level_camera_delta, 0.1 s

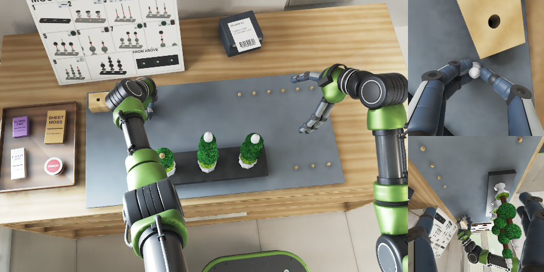R 252 876 395, -50 86 -6, 11 0 -99, 126, tips 0 -74 145, 12 73 146, -12 73 147. L -179 1049 456, 0 100 0, 37 0 93, 10, tips 0 14 145, 12 -14 147, -12 -12 146. Camera 1082, -1 94 33, 100 1 0

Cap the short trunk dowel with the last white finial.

R500500500500500500499t500501500i500500500m500500500 L500492500500500500490t500494498i500507498m500502499
